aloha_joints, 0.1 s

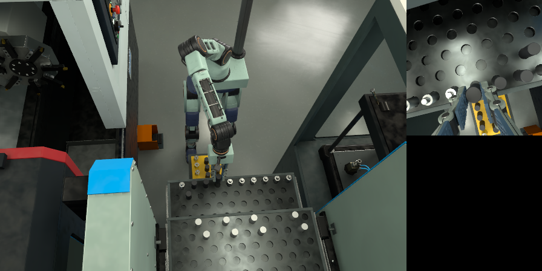R joints 44 42 56 81 -39 61 19, 645 -89 366, 25 -1 -97, -5 -100 0, 24. Torso joints 455. Base. Camera 1144 -277 1723, -46 10 -88, 13 99 4
[0.761, 0.727, 0.980, 1.418, -0.687, 1.070, 0.329, 0.17, 0.455, 0.000, 0.000, 0.000]

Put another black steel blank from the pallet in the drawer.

[0.756, 0.740, 0.956, 1.456, -0.705, 1.011, 0.347, 0.10, 0.455, 0.000, 0.000, 0.000]
